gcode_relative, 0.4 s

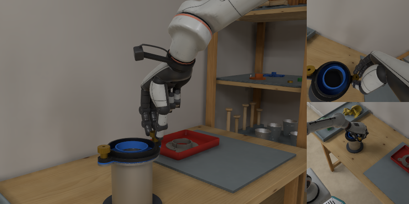R 600 70 188, 3 0 -100, 95 -32 3, 17, tips 21 47 176, 33 86 178, 9 84 177, -14 61 79, -31 59 72. Base. Camera 27 574 404, 74 -64 -18, -65 -76 0

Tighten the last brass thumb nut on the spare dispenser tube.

G91 G1 X0.1 Y-0.1 Z0.4 A0.0 B-0.2 C-36.9 S0.0
